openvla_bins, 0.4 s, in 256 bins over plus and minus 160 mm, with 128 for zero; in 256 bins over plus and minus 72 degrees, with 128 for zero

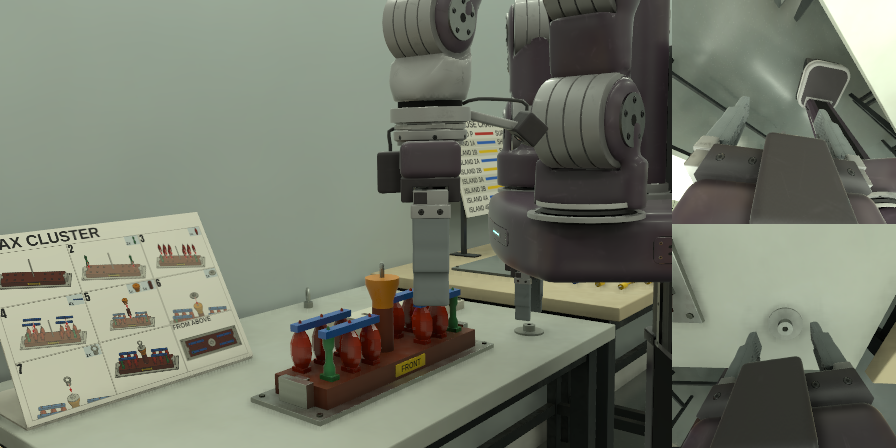R 387 172 1419, 1 99 11, 52 -10 85, 72. L 85 49 637, 2 99 13, 13 -13 98, 94. Base. Camera 1222, -3 -99 -12

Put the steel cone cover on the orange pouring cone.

130 149 131 129 129 128 124 128 128 128 128 128 128 255 128 128 128
